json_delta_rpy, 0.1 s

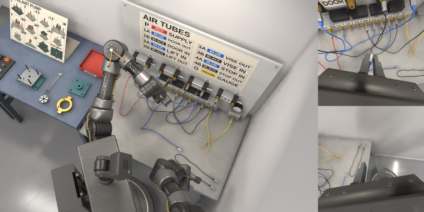R 407 -118 280, 43 -21 -88, -43 -90 0, 28. L 455 356 219, 33 12 -94, 35 -94 1, 12. Base. Camera 110 -330 1692, 18 40 -90, 94 -32 5

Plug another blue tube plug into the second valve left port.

{"left": {"position": {"x": 8.0, "y": 14.4, "z": -21.2}, "rotation": {"roll": 0.7, "pitch": -1.8, "yaw": 4.5}, "grip": 0.00}}
